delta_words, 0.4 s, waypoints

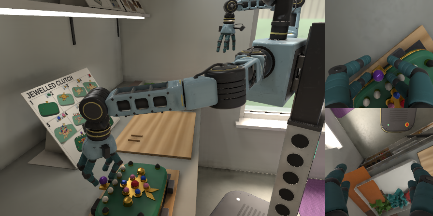R 362 149 1308, 0 100 0, -62 0 -78, 112, tips 19 -66 131, 19 66 131, -19 66 131, -19 -66 131. L -173 404 522, -9 99 11, 78 0 63, 28, tips 19 22 131, 19 -22 131, -19 -23 131, -19 22 131. Base. Camera 476, 0 36 93, 100 0 0

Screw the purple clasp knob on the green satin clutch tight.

R right 0 tipaway 0 L left 6 up 1 near 15 ccw 57 open 1i500500500m500500500r500500500 B500500500
